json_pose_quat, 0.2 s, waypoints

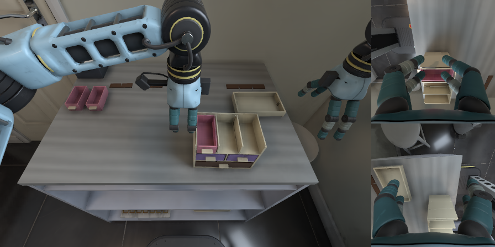R 427 -345 178, 0 0 -100, -100 5 0, 112, tips 19 -71 129, 19 71 129, -19 71 129, -19 -71 129. L 392 2 191, 0 1 -100, 100 -4 0, 32, tips 19 24 131, 19 -24 130, -19 -24 131, -19 24 131. Base. Head 0 53. Camera 128 -2 526, 60 0 -80, 0 -100 0
{"right": {"position": [0.427, -0.345, 0.178], "rotation": [0.001, -0.690, 0.723, -0.003], "gripper": 0.112, "thumb": [0.019, -0.071, 0.129], "index": [0.019, 0.071, 0.129], "middle": [-0.019, 0.071, 0.129], "ring": [-0.019, -0.071, 0.129]}, "left": {"position": [0.392, 0.002, 0.191], "rotation": [0.005, -0.722, -0.692, -0.004], "gripper": 0.032, "thumb": [0.019, 0.024, 0.131], "index": [0.019, -0.024, 0.130], "middle": [-0.019, -0.024, 0.131], "ring": [-0.019, 0.024, 0.131]}, "base": [0.000, 0.000, 0.000], "head": [-0.001, 0.920]}

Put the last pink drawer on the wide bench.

{"right": {"thumb": [0.019, -0.071, 0.128], "index": [0.019, 0.072, 0.128], "middle": [-0.019, 0.071, 0.128]}, "left": {"position": [0.363, -0.054, 0.194], "rotation": [0.003, -0.722, -0.692, 0.000]}}
